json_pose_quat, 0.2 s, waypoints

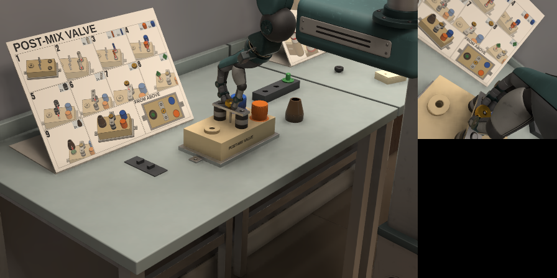R 455 29 111, 0 5 -100, 100 -5 0, 24, tips 21 28 124, 18 67 125, 4 67 124. Base. Camera -623 1069 731, 67 -60 -43, -67 -75 1
{"arm": {"position": [0.455, 0.029, 0.111], "rotation": [0.019, -0.723, -0.691, -0.020], "gripper": 0.024, "thumb": [0.021, 0.028, 0.124], "index": [0.018, 0.067, 0.125], "middle": [0.004, 0.067, 0.124]}, "base": [0.000, 0.000, 0.000]}

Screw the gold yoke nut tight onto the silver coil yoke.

{"arm": {"position": [0.454, 0.030, 0.111], "rotation": [-0.007, -0.683, -0.731, 0.006], "gripper": 0.031, "thumb": [0.017, 0.024, 0.125], "index": [0.020, 0.071, 0.126], "middle": [0.004, 0.070, 0.125]}}
